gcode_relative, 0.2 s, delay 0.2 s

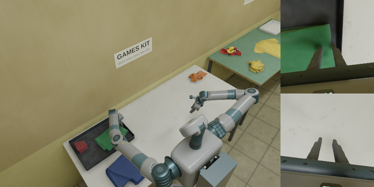R 448 -482 170, 35 1 -94, 48 -86 17, 38. L 810 84 38, 7 -18 -98, 11 -98 18, 34. Base. Camera -297 600 1625, 59 -41 -70, -62 -78 -6

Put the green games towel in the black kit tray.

T2 G91 G1 X-1.3 Y3.0 Z19.0 A0.0 B0.0 C0.0 S41.6
